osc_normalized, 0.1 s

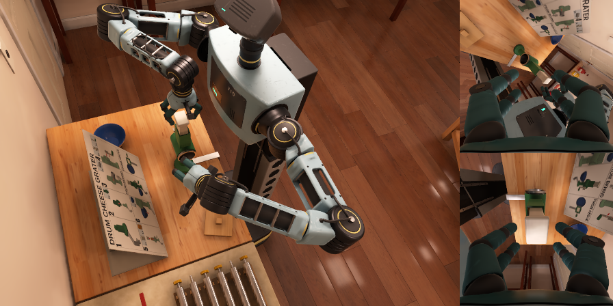R 240 -62 329, -1 -10 -99, 99 -14 1, 57, tips 19 -37 131, 19 37 131, -19 37 131, -19 -36 131. L 331 178 400, -5 -68 -73, 52 -64 57, 53, tips 18 34 131, 19 -35 131, -19 -34 131, -19 34 131. Base. Camera 548 602 1301, -33 -41 -85, -86 51 8

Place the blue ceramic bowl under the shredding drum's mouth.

[0.074, -0.105, 0.051, 0.036, 0.013, 0.109, -0.09, 0.000, 0.000, 0.000, 0.000, 0.000, 0.000, 0.000, -0.007, 0.001, 0.000, 0.000, 0.000, 0.000, 0.000, 0.000, 0.000, 0.000, 0.000, 0.06, 0.000, 0.000, 0.000, 0.000, 0.000, 0.000, 0.000, 0.000, 0.000, 0.000, 0.000, 0.000, 0.000, 0.000, 0.000]
